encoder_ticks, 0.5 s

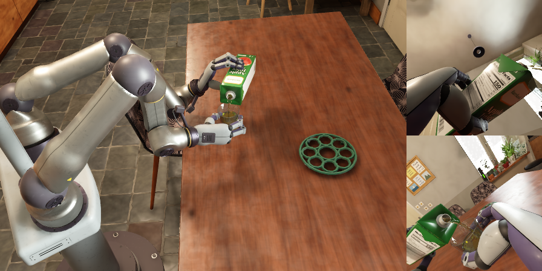R joints -9 45 130 19 -75 58, 597 -183 891, 80 53 -29, 55 -84 0, 54, tips 16 12 136, 25 83 138, 6 83 138, -11 28 71. L joints -17 74 87 -24 -96 -2, 699 -84 958, 78 -63 -2, -9 -7 -99, 62, tips 16 -8 137, 26 -86 138, 5 -87 137, -15 -87 134. Camera 128 -947 1697, 31 65 -70, 86 -50 -8
1940,2563,3531,2264,1197,2706,54,16,12,136,25,83,138,6,83,138,-11,28,71,1850,2893,3043,1780,955,2025,62,16,-8,137,26,-86,138,5,-87,137,-15,-87,134

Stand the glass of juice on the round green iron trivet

1940,2561,3531,2265,1197,2706,40,19,46,130,25,67,135,5,65,133,-11,28,71,1793,2892,3088,1930,952,2143,47,19,-48,130,24,-69,135,5,-79,135,-15,-83,133
